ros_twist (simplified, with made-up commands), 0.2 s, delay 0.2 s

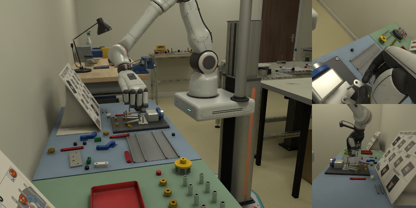R 441 114 893, -1 0 -100, -21 98 0, 2, tips 24 49 155, 26 80 157, 9 64 89, -14 60 80, -31 59 73. Base. Camera 717 1244 1264, -29 -92 -28, -95 31 -2

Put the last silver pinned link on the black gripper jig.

twist: {linear: {x: 0.001, y: -0.001, z: -0.002}, angular: {x: 0.00, y: 0.00, z: 0.00}}
gripper: {position: 0.000}
thumb: {thumb_x: 0.000, thumb_y: 0.000, thumb_z: 0.000}
index: {index_x: 0.000, index_y: 0.000, index_z: 0.000}
middle: {middle_x: 0.000, middle_y: 0.000, middle_z: 0.000}
ring: {ring_x: 0.000, ring_y: 0.000, ring_z: 0.000}
little: {little_x: 0.000, little_y: 0.000, little_z: 0.000}
cmd_vel: {linear: {x: 0.000, y: 0.000}, angular: {z: 0.00}}
